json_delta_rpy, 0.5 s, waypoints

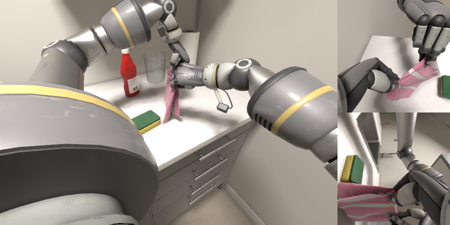R 473 418 145, 4 78 -63, -84 36 40, 0, tips 11 36 104, 14 46 106, 6 38 53, -9 36 47, -18 35 43. L 517 491 147, -29 17 -94, -81 48 34, 0, tips 10 -38 103, 19 -44 106, 3 -47 108, -10 -38 103, -23 -40 92. Camera 241 74 360, 41 68 -61, 86 -52 0

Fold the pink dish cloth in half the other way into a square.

{"right": {"position": {"x": 72.4, "y": -45.1, "z": -43.6}, "rotation": {"roll": -3.7, "pitch": -6.3, "yaw": 0.2}, "thumb": {"thumb_x": 9.7, "thumb_y": 41.0, "thumb_z": -30.8}, "index": {"index_x": 11.0, "index_y": -44.0, "index_z": -36.0}, "middle": {"middle_x": 0.0, "middle_y": -0.8, "middle_z": 0.5}, "ring": {"ring_x": -0.2, "ring_y": 0.2, "ring_z": -0.3}, "little": {"little_x": 0.5, "little_y": -0.9, "little_z": 0.6}}, "left": {"position": {"x": 72.8, "y": -43.1, "z": -44.4}, "rotation": {"roll": -2.9, "pitch": -4.7, "yaw": 0.1}, "thumb": {"thumb_x": 10.1, "thumb_y": -40.1, "thumb_z": -30.9}, "index": {"index_x": -4.6, "index_y": 28.8, "index_z": -17.6}, "middle": {"middle_x": 1.5, "middle_y": 18.4, "middle_z": -10.7}, "ring": {"ring_x": 0.0, "ring_y": -0.8, "ring_z": -0.1}, "little": {"little_x": -0.1, "little_y": 0.1, "little_z": 0.0}}}
